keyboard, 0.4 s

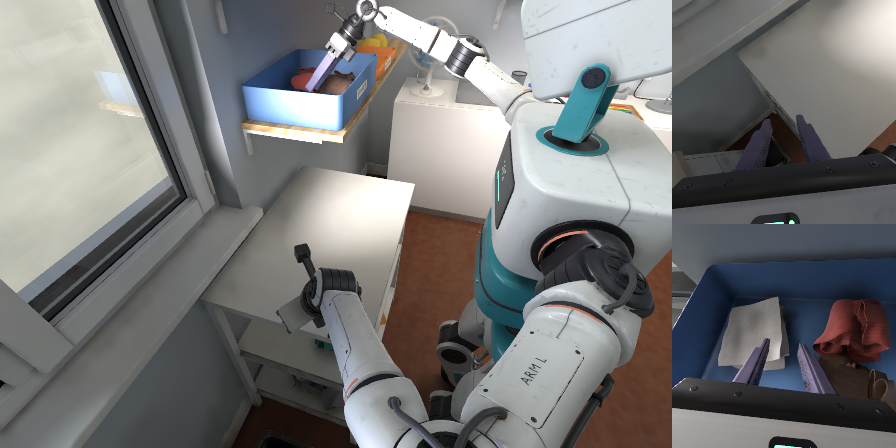R -80 361 1067, -64 77 -5, 25 26 93, 50. L -100 628 418, -34 85 41, 78 1 63, 44. Base. Camera 1545, -2 66 75, 100 2 0

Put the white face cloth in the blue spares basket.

R> f10
